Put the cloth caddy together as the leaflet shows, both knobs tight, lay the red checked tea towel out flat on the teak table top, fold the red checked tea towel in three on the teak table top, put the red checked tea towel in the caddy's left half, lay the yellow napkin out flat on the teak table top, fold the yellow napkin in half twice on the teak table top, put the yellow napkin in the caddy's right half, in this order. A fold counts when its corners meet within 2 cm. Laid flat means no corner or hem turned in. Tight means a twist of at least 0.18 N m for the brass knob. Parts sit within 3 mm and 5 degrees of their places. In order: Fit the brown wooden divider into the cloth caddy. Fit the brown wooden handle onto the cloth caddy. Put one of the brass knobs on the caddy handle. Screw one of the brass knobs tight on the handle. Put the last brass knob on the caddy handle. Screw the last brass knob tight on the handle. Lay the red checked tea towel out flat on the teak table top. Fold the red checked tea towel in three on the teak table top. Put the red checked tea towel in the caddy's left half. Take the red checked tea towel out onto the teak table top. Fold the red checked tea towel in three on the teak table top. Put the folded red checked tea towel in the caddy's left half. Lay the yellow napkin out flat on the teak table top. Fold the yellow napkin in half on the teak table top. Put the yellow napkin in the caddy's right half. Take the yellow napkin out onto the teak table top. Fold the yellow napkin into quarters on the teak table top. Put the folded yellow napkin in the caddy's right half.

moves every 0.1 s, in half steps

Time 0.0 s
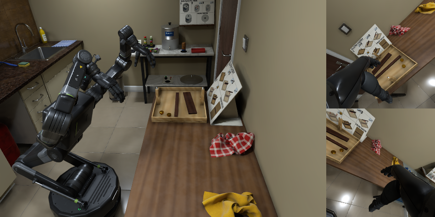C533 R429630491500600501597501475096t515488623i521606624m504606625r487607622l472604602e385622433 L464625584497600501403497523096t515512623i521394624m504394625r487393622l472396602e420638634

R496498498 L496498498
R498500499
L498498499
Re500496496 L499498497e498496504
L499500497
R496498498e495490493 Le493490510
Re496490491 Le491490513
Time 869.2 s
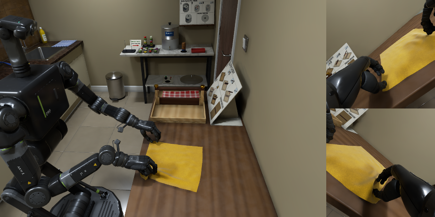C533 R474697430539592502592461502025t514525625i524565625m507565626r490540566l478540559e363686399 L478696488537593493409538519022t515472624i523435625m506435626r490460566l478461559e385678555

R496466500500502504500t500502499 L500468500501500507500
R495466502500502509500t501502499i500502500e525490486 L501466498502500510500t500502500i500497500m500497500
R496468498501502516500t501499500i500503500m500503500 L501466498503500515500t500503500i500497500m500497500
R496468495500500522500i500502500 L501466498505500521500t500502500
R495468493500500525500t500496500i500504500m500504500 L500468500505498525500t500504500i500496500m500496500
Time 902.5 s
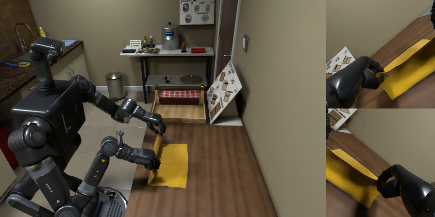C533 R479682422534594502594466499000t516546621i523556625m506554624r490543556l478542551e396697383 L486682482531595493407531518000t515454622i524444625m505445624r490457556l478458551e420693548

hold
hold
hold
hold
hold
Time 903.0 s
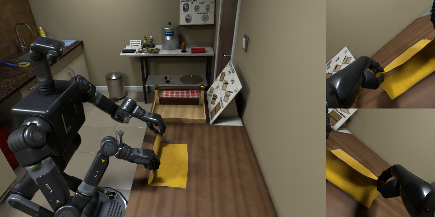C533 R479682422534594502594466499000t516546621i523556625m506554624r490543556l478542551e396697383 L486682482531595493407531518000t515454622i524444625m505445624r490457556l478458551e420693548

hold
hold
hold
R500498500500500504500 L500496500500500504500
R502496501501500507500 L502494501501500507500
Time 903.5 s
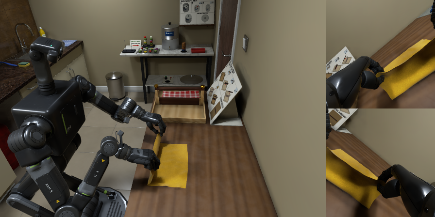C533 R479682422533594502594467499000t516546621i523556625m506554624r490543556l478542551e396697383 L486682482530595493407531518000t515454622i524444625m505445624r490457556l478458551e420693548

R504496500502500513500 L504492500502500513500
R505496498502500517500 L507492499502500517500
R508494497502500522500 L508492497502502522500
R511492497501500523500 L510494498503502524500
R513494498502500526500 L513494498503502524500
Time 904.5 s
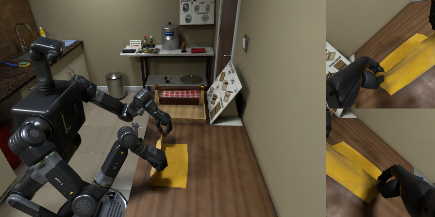C533 R484682421497600505600503499000t517546621i523556625m506554624r490543556l478542551e415687388 L492681481493600497402494521000t515454622i524444625m505445624r490457556l478458551e435683537

R524508497503500524500 L527508496503502524500
R528512499503500524500 L529510497503502524500
R530514500501498523500m499495498e531466501 L530510495504502522500e529464488
R529514497502498522500e530462491 L528512494504502522500e530460498
R525514495501500519500 L527514496503502520500e527462500
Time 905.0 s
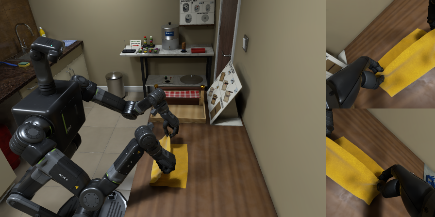C533 R491685421476597507597524500000t517546621i523556625m506554624r490543556l478542551e423679389 L498684480472596501406473522000t515454622i524444625m505445624r490457556l478458551e442675533

R523516494502500517500 L523518499502500517500
R522516498502500517500e521474504 L522518498502500514500e519472494
R522518498501500516500 L522518498501502516500
R522518498501498516500e521470499 L522516496503502515500e519468490
R522520498502498514500 L522518496503502515500
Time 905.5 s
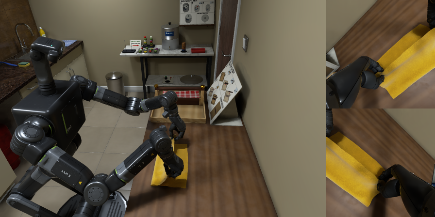C533 R496690420461592508592539501000t517546621i523556625m506554624r490543556l478542551e428673390 L504689479458591503412458522000t515454622i524444625m505445624r490457556l478458551e447668531

R522518496502500514500e522468500 L522518496502500514500e519468485
R522518498502500514500 L522518498502500514500
R518514496501500512500e521468504 L521516499502502513500e515468483
R515512497502498510500 L517514498502502510500
R513508496501500507500e514472503 L512512499501500507500e510474489
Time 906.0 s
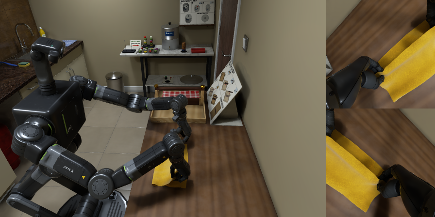C533 R501695419450586509587550502000t517546621i523556625m506554624r490543556l478542551e433666391 L509694479447585506418447522000t515454621i524444625m505445624r490457556l478458551e451660527

R510506498502500505500 L507508499500500504500
R504502497501500503500 L505502503
hold
R498498499
hold
hold
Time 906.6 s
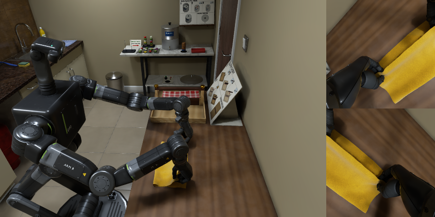C533 R503696419448585510585552503000t516546621i523556625m506554624r490543556l478542551e435663392 L511695479446584506419446522000t515454621i524444625m505445624r490457556l478458551e452658526

hold
hold
hold
hold
hold
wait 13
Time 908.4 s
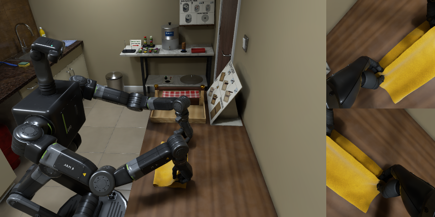C533 R503696419448585510585552503000t516546621i523556625m506554624r490543556l478542551e435663392 L511695479446584506419446522000t515454621i524444625m505445624r490457556l478458551e452658526

hold
hold
hold
hold
hold
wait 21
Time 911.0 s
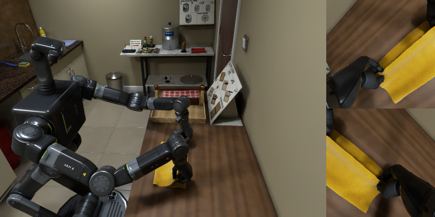C533 R503696419448585510585552503000t516546621i523556625m506554624r490543556l478542551e435663392 L511695479446584506419446522000t515454621i524444625m505445624r490457556l478458551e452658526

hold
hold
hold
hold
hold
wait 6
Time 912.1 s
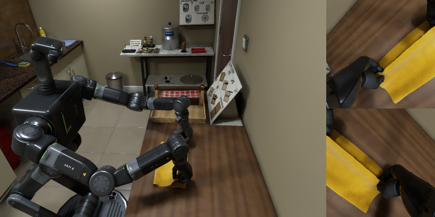C533 R503696419448585510585552503000t516546621i523556625m506554624r490543556l478542551e435663392 L511695479446584506419446522000t515454621i524444625m505445624r490457556l478458551e452658526

hold
hold
hold
hold
hold
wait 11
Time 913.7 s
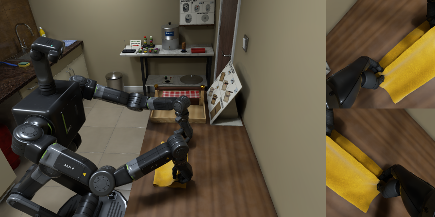C533 R503696419448585510585552503000t516546621i523556625m506554624r490543556l478542551e435663392 L511695479446584506419446522000t515454621i524444625m505445624r490457556l478458551e452658526

hold
hold
hold
hold
hold
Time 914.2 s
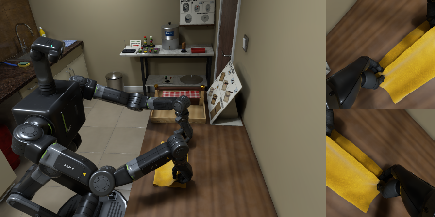C533 R503696419448585510585552503000t516546621i523556625m506554624r490543556l478542551e435663392 L511695479446584506419446522000t515454621i524444625m505445624r490457556l478458551e452658526

hold
hold
hold
hold
hold
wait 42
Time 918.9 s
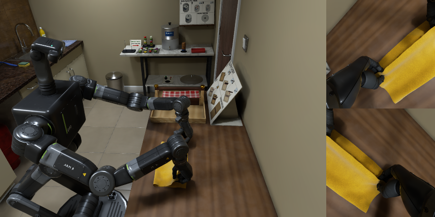C533 R503696419448585510585552503000t516546621i523556625m506554624r490543556l478542551e435663392 L511695479446584506419446522000t515454621i524444625m505445624r490457556l478458551e452658526

hold
hold
hold
hold
hold
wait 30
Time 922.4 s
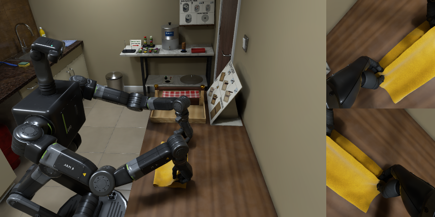C533 R503696419448585510585552503000t516546621i523556625m506554624r490543556l478542551e435663392 L511695479446584506419446522000t515454621i524444625m505445624r490457556l478458551e452658526

hold
hold
hold
hold
hold
hold
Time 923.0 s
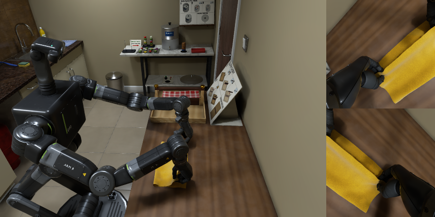C533 R503696419448585510585552503000t516546621i523556625m506554624r490543556l478542551e435663392 L511695479446584506419446522000t515454621i524444625m505445624r490457556l478458551e452658526

R499498502e505490496 L498498499
R502498501 L501498498502500501500
R504496500e507484495 L504498497
R507496499 L505500498
R508498497e508482497 L504500500
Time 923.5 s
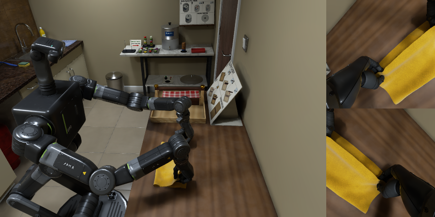C533 R504696418448585510585552502000t516546621i523556625m506554624r490543556l478542551e435661391 L512695478445583506419445522000t515454621i524444625m505445624r490457556l478458551e452657524

R509498500498500499500 L506498501
R509498500e509480500 L506498501
R509496500 L506498501
R506496497 L504500500
R503498499 L503498499
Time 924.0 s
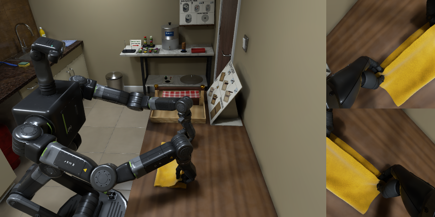C533 R507696418448585509585552502000t516546621i523556625m506554624r490543556l478542551e437657391 L514696478445583506419445522000t515454621i524444625m505445624r490457556l478458551e453656523

hold
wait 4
R497496501
L496496503
hold
hold
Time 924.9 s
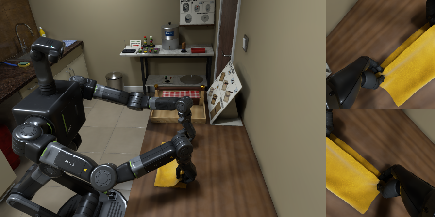C533 R507696418448585509585552502000t517546621i524556625m506554624r490543556l478542551e437657391 L514695478445583506419445522000t515454621i524444625m505445624r490457556l478458551e453655523

hold
hold
hold
hold
hold
hold
hold
hold
hold
hold
Ri499492497
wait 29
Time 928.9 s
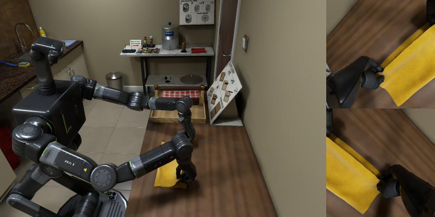C533 R507696418448585509585552502000t517546621i524556625m506554624r490543556l478542551e437657391 L514695478445583506419445522000t515454621i524444625m505445624r490457556l478458551e453655523

hold
hold
hold
hold
hold
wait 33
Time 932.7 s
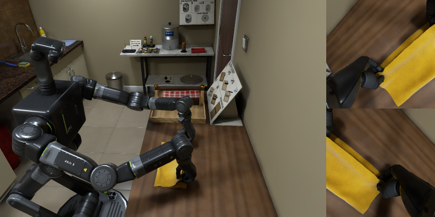C533 R507696418448585509585552502000t517546621i524556625m506554624r490543556l478542551e437657391 L514695478445583506419445522000t515454621i524444625m505445624r490457556l478458551e453655523

hold
hold
hold
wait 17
R499500502 L500500500
R501502503i498493497 L503504499t501491497
